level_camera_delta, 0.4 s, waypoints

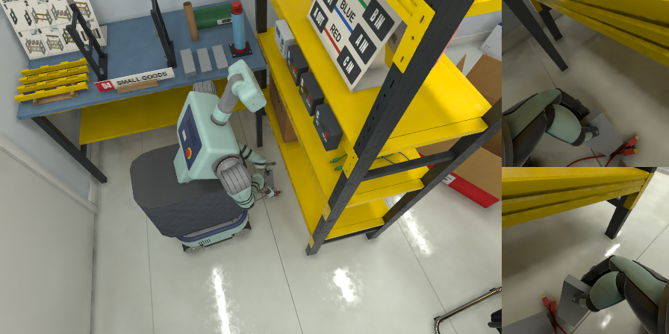R 60 1638 779, 18 85 50, 57 33 -76, 9, tips 13 29 104, 17 50 105, 3 50 105. L 42 1642 914, 34 88 -32, 15 -39 -91, 9, tips 14 -28 104, 18 -49 106, 3 -49 105. Base. Camera 1829, -4 86 50, 100 5 0

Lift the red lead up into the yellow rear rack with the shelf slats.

R499508501500500500491t501519492i500488496m501494497 L500508499500500500491t502480492i499512495m501507497 B501499500
